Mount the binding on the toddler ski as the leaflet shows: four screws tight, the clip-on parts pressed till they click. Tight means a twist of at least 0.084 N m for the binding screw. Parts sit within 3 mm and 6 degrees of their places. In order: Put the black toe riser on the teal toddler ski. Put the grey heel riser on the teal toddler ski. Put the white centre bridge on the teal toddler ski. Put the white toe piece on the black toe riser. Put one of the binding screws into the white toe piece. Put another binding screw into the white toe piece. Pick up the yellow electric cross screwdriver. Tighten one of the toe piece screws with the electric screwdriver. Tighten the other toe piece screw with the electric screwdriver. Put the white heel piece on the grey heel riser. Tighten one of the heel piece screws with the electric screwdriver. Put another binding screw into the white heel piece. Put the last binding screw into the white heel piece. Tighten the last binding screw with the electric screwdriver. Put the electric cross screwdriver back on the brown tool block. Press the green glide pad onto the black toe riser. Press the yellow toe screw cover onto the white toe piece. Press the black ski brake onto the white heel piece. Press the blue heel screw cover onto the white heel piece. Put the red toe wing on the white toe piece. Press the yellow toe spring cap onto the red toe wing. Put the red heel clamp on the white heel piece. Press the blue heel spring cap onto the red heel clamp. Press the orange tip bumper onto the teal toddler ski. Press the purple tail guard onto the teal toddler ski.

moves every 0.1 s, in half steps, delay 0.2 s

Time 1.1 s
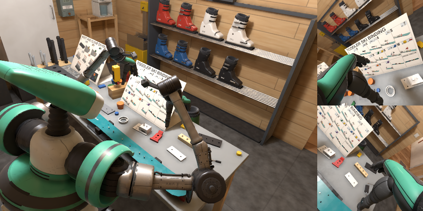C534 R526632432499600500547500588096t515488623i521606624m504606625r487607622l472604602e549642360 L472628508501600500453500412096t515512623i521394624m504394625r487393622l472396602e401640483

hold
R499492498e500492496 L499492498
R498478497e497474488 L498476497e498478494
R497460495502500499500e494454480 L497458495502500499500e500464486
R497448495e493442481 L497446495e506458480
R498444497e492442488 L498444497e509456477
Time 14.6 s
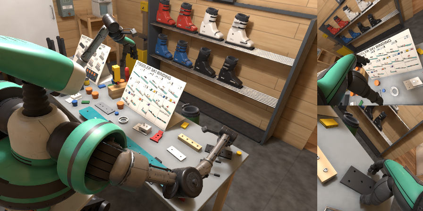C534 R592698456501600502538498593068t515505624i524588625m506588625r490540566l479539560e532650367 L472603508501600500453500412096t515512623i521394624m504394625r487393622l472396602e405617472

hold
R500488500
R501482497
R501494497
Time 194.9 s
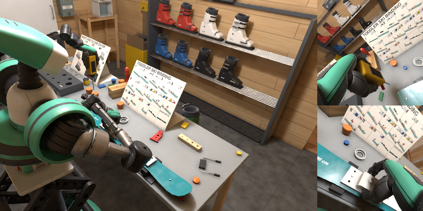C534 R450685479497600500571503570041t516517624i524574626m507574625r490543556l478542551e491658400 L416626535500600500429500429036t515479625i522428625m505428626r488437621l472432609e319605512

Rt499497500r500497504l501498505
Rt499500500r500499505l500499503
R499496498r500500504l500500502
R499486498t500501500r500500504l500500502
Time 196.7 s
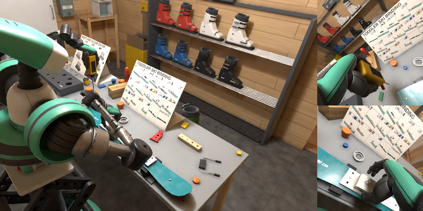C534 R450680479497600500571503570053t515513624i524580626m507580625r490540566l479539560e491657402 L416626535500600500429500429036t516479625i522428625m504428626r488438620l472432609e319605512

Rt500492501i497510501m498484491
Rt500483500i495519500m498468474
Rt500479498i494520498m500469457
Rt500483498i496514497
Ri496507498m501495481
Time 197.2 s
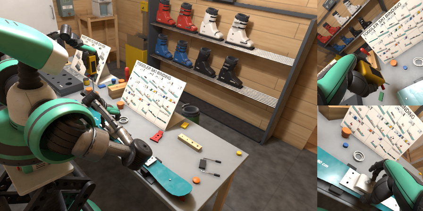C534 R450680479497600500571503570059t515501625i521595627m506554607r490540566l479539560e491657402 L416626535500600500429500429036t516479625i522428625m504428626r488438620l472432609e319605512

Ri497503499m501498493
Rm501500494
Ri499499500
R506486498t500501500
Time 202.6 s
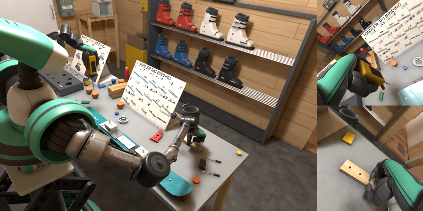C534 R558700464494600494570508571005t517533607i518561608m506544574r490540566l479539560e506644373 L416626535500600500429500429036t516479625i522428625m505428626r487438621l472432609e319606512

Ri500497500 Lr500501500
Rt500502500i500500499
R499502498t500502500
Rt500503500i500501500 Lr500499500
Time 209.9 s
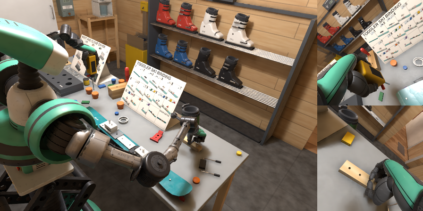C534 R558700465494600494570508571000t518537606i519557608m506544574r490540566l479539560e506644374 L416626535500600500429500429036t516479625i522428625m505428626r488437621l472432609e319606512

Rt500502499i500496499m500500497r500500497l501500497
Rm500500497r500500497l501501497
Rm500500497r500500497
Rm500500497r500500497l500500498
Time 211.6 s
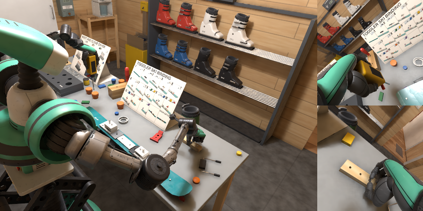C534 R557700464498600498571503571003t517534605i518560608m507544567r490541559l478540553e505645371 L416626535500600500429500429036t516479625i522428625m505428626r488437621l472432609e319606512

hold
Rt500499500i500500501m500499504r500500502l501499502
Rt500498501m500499505r500499504l500499504
R500500500m500500505r500499504
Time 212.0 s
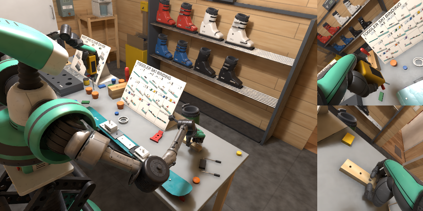C534 R557701464499600499571501571007t517532605i518564607m507544567r490541559l478540553e505645370 L416626535500600500429500429036t516479625i522428625m505428626r488437621l472432609e319606512

R500502500m500500503r500500504l500500503
R500504500r500500502
Rt500505500i500495500m499500502r500500502l501500502
hold
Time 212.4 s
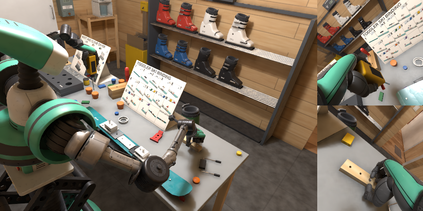C534 R557701464499600499571501571008t517531606i518563607m507543573r490540564l478539558e505645370 L416626535500600500429500429036t516479625i522428625m505428626r488437621l472432609e319605512

Rl500500501
Ri500501500
Rt500501500
Rt500501500
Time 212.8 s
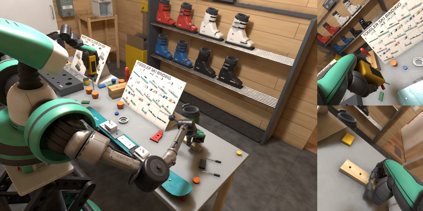C534 R558701464499600499571501571001t517536606i518560607m506543574r490540566l479539559e505645370 L416626535500600500429500429036t516479625i522428625m505428626r488437621l472432609e319605512

Rt500502500
hold
Rt500502500
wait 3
Rt500501501
Rt500497500
Rt500500499i500498500m500500498r500501499l500500499
Rt500500498i500497499m501500497r500500497l501500497
hold
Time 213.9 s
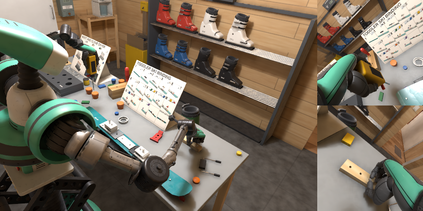C534 R557701464499600499571501571000t518538606i518561607m506543574r490540566l479539559e505645370 L416626535500600500429500429036t516479625i522428625m505428626r488437621l472432609e319606512

Rt500501499m500500497r500500497l501501497
Rm500500497r500500497l500500498
Rm500500497l500500498
Rm500500497r500500497l500500498
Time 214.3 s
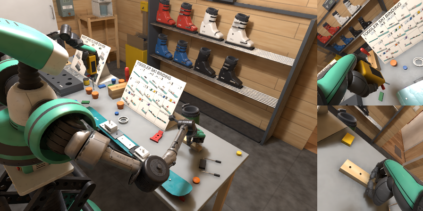C534 R558701464499600499571501571000t518539604i518560607m506544570r491540562l479539556e505645370 L416626535500600500429500429036t516479625i522428625m505428626r488437621l472432609e319606512

Rm500500497l500501498
Rm500500497r499501498
Rm500501498l500501499
Rr500501499l500501499
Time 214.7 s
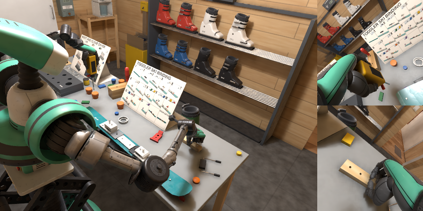C534 R558701464499600499571501571000t518539604i518560607m507544566r491540559l479540553e505645370 L416626535500600500429500429036t516479625i522428625m505428626r488437621l472432609e319606512

Rr500501499
Rr500501499
Rr500501499
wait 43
R499498498
hold
R500500500i500497499
Rt500501500
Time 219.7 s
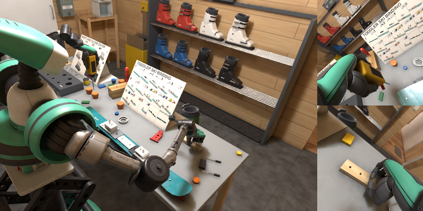C534 R558701464499600499571501571000t518539604i518560607m507544565r490542557l478541552e505645370 L416626535500600500429500429036t516479625i522428625m505428626r488437621l472432609e319606512

hold
hold
hold
R499498498
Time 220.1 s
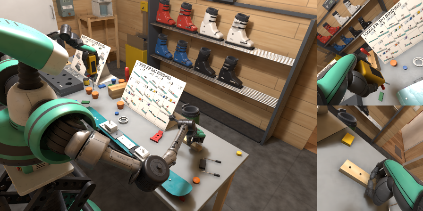C534 R558701464499600499571501571000t518539604i518559607m507544565r490542557l478541552e505645370 L416626535500600500429500429036t516479625i522428625m505428626r488437621l472432609e319606512

R499496498
R499494498
R499492498
R499490498
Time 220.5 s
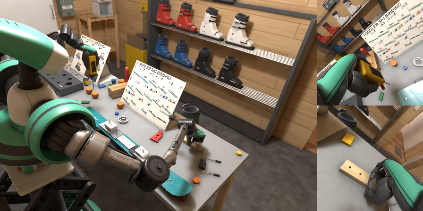C534 R558700464499600499571502571000t518539605i518559607m507544565r490542557l478541552e505645370 L416626535500600500429500429036t516479625i522428625m505428626r488437621l472432609e319606512

R499488498
R499486498t500501500i500498500
R500500500
Ri500499500
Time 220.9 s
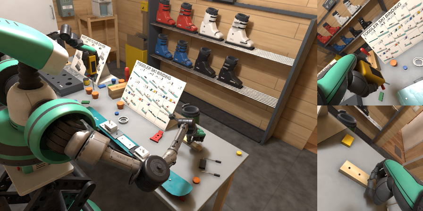C534 R557699464499600499571502571000t518540604i519557606m507544565r490542557l478541552e505644370 L416626535500600500429500429036t516479625i522428625m505428626r488437621l472432609e319606512

Rt500501500i500499500 Lt503464487i499523492m499513495
Ri500499500
Rt500501500i500499500
Rt500495502i500502502m500499505r500499505l501499504
R499498498t500489502i499508501l500499504
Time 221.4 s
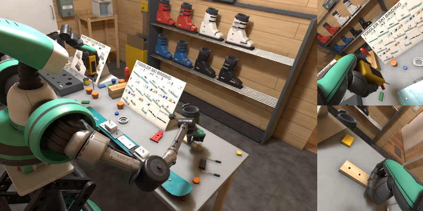C534 R558699464499600499571501571000t518541605i519556606m507544565r490542557l478541552e505645370 L416626535500600500429500429036t516479625i522428625m504429625r488437621l472432609e319606512

R499496498i499507501
Rm500500506r500500502l500500502
Rr500500502
R500498500l500500502
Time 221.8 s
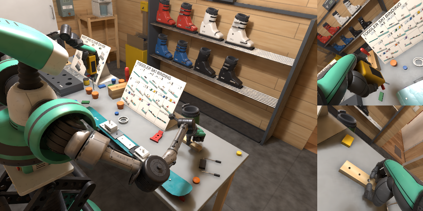C534 R557699464499600499571501571007t518531606i518563608m507543570r490541562l478540556e505644370 L416626535500600500429500429036t516479625i522428625m504429625r488437621l472432609e319606512

Rr500500502
Rr500500502
R502500499497500502500l500500501
R503502501494500506500r500499501
R502504503
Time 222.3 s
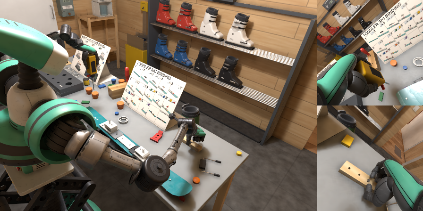C534 R557698464499600499571501571008t518530607i518563608m507543574r490541565l478540558e506644370 L416626535500600500429500429036t516479625i522428625m504429625r488437621l472432609e319606512

R501506502l501499501
hold
R499504498
hold
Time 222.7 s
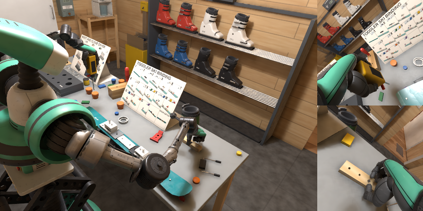C534 R558699464496600496570505571008t518530607i518563608m507543574r490540566l478540559e506644372 L416626535500600500429500429036t516479625i522428625m504429625r488437621l472432609e319606512

hold
hold
hold
R502500499
R502502499
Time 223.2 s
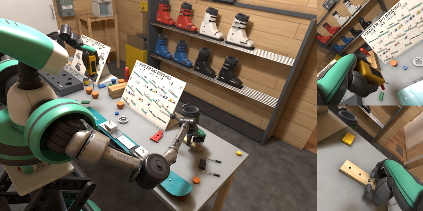C534 R558700464497600496570505571008t518530607i518563608m507543574r490540566l479539560e506645372 L416626535500600500429500429036t516479625i522428625m504429625r488437621l472432609e319606512

R500502500
Rt500504500i500496500
Rt500505500i501495500
R499502498498500501500
Ri501495500
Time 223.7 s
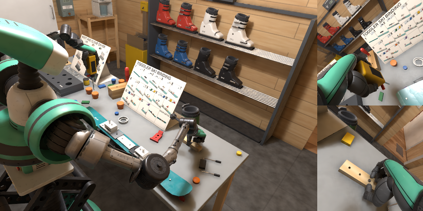C534 R558700464497600496570505571007t518531607i518563608m507543574r490540566l479539560e506645372 L416626535500600500429500429036t516479625i522428625m504429625r488437621l472432609e319605512

Rt500501500i500496501
Rt500501500i500501500
Rt500502500
Rt500503500
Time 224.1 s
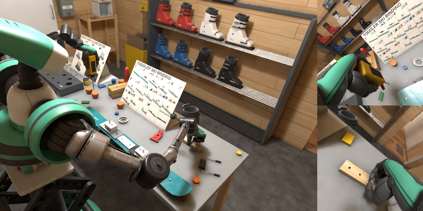C534 R558700464496600496570506571000t518536607i519558608m507543574r490540566l479539560e506645373 L416626535500600500429500429036t516479625i522428625m504429625r488437621l472432609e319605512

Rt500503500
Rt500504500i499501501
Rt500504500 Lt502464488m500512496
Rt500500499i500499500
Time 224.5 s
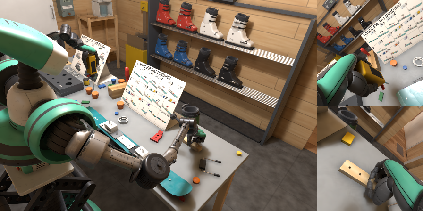C534 R558700464496600496570506571000t518538607i519559607m507543574r490540566l479539560e506645372 L416626535500600500429500429036t516479625i522428625m504429625r488437621l472432609e319606512

Rt500501498i500497499m500500497r500501498l500500498
Ri501496498r500500497
Rt501502498m500500497l501500497
Rm500500497r500500497
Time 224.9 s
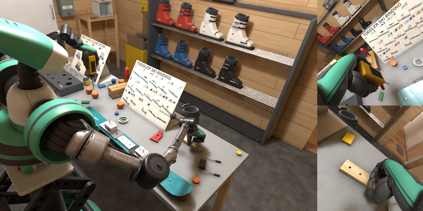C534 R558700464496600496570506571000t517539606i518559607m507543574r490540565l479539559e506645372 L416626535500600500429500429036t515479625i522429625m504429625r488437621l472432609e319606512

Ri500497499m500500497r500500497l501500497
Rt500502499m500500497
Rm500500497r500500497l500500498
hold
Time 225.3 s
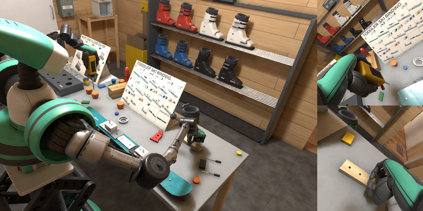C534 R558701464496600496570506571000t518539605i518559607m507544569r491540561l479539555e506645373 L416626535500600500429500429036t515479625i522429625m504429625r488437621l472432609e319606512

Rm500500497r499501498l500501498
hold
hold
Rm500501499r500501499l500501499
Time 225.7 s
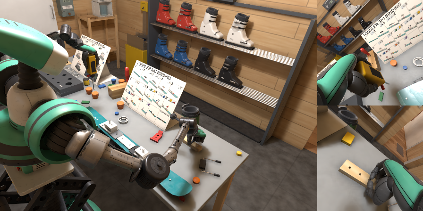C534 R558700464496600496570506571000t518539605i518559607m507544566r490540559l479540553e506645373 L416626535500600500429500429036t515479625i522429625m504429625r488437621l472432609e319606512

Lt504464487i498523493
hold
hold
R500500500
R501498502
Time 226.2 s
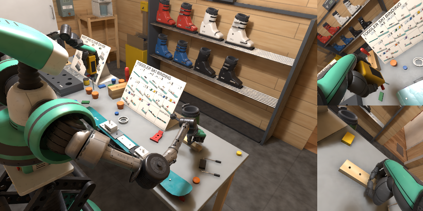C534 R558700464496600496570506571000t518539605i518559607m507545564r490541557l479541552e506645373 L416626535500600500429500429036t515479625i521428625m504429625r488437621l472432609e319606512

R501496502
R501492502
R500490500
R500488500
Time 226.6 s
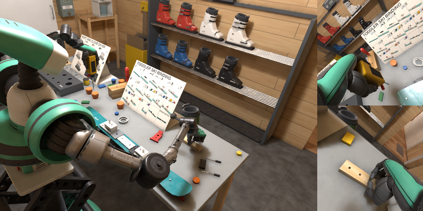C534 R558700464496600495570506571000t518539606i518558607m507545564r490541557l479541552e506645373 L416626535500600500429500429036t515479625i521428625m504429625r488437621l472432609e319606512

R500486500
R502486499
hold
hold
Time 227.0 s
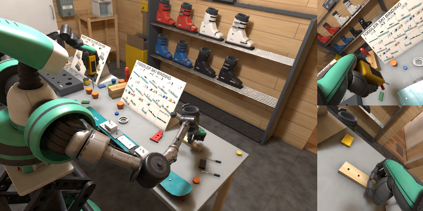C534 R558698465496600496570506571000t518539606i518558607m507545564r490541557l479541552e506644373 L416626535500600500429500429036t515479625i521428625m504429625r488437621l472432609e319606512

hold
R497490499
R497480499
R500472500
R502468499
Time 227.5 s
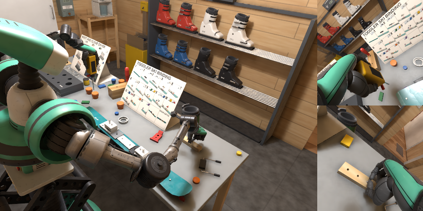C534 R558697465496600496570506571000t518539606i518558607m507545564r490541557l479541552e506644373 L416626535500600500429500429036t515479625i521428625m504429625r488437621l472432609e319606512

R499460498
R499452498
R497448499
R494448502t500502500i501497498r500501500
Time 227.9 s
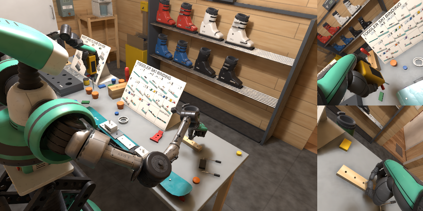C534 R558690465496600496571506571000t518539606i518558607m507545564r490541557l479541552e507642372 L416626535500600500429500429036t515479625i521428625m504429625r488437621l472432609e319606512

R485452502
R474458504500498500500
R462468507
R453480508501498502500
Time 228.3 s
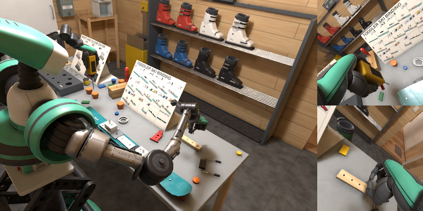C534 R557680465496600496571506571000t517539606i519558606m507545564r490542557l479541552e508639372 L416626535500600500429500429036t515479625i521428625m504429625r488437621l472432609e319605512

R449492509t500503498
R448498512498496501500
R448502512i500498500
R447500510500496500500e501500497
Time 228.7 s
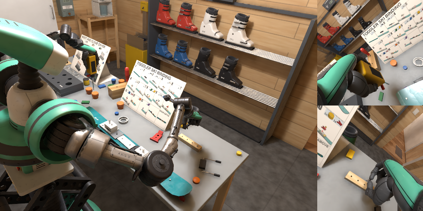C534 R548675467496600496570505572000t517538607i519557606m507545564r490542557l479541552e508639370 L416626535500600500429500429036t515479625i521428625m504429625r488437621l472432609e319606512

R447500510t501502499i500499500m500500502r500500501l500500501
R447498510501498502500l500500502
R447500510m500499503r500499502
R448500512500496500500t500502499l501499501
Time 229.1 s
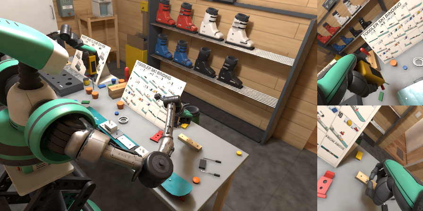C534 R537675469497600496568505573000t517539607i519557607m507545565r490542558l478541552e508639370 L416626535500600500429500429036t515479625i521428625m504429625r488437621l472432609e319606512

R448500512
R447500510498498501500
R449500509498498501500
R447500510
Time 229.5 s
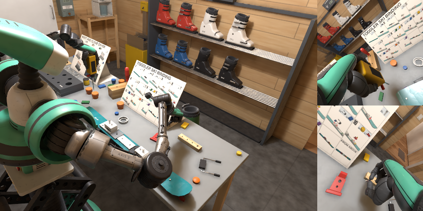C534 R526675472497600496567505574000t518539607i519558607m507544567r490541560l479540554e507641371 L416626535500600500429500429036t515479625i521428625m504429625r488437621l472432609e319606512

R448500512501496502500
R448500512
R447500510500498500500
R447498510500498500500
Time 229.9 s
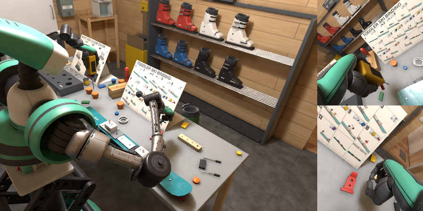C534 R515675474496600496565506576000t517539607i519558607m507544567r490541560l479540554e506643373 L416626535500600500429500429036t515479625i521428625m504429625r488437621l472432609e319606512

R449498509500496500500
R448500512
R448500512500498500500e495504522
R447498510500498500500
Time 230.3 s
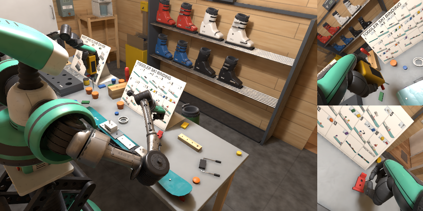C534 R504675476496600496564505577000t517539607i519558607m507544567r490541560l479540554e505645377 L416626535500600500429500429036t515479625i521428625m504429625r488437621l472432609e319606512

R449498509500498500500
R447502510498496501500
R448500512
R448498512500498500500
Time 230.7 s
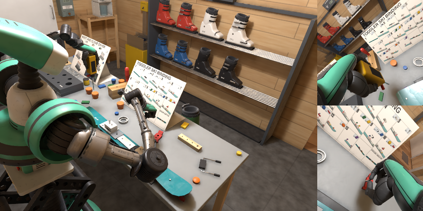C534 R493675478497600496563505578000t517539607i519558607m507544567r490541560l479540554e504647381 L416626535500600500429500429036t515479625i521428625m504429625r488437621l472432609e319605512

R447500510500498500500
R447500510
R449500509501498502500
R448498512501496502500
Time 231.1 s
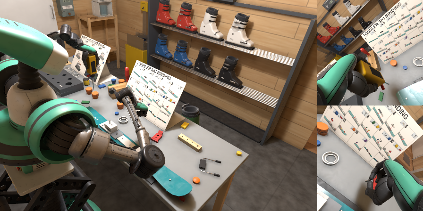C534 R482675481497600496561506579000t517539607i519558607m507544567r490541560l479540554e502649387 L416626535500600500429500429036t515479625i521428625m504429625r488437621l472432609e319605512

R448500512
R448500512500498500500
R449500509500498500500e487502532
R447498510500496500500
